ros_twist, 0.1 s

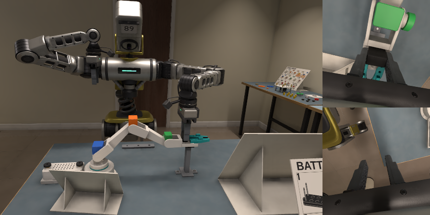R 208 -161 327, 0 0 -100, 100 -6 0, 35. L 505 218 168, 0 0 -100, -100 0 0, 33. Base. Camera 1268 3 513, -95 14 -28, 14 99 4

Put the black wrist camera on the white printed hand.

right_twist: {linear: {x: 0.000, y: 0.000, z: 0.000}, angular: {x: 0.00, y: 0.00, z: 0.00}}
right_gripper: {position: 0.035}
left_twist: {linear: {x: -0.004, y: 0.002, z: -0.026}, angular: {x: 0.00, y: 0.00, z: 0.00}}
left_gripper: {position: 0.001}
cmd_vel: {linear: {x: 0.000, y: 0.000}, angular: {z: 0.00}}
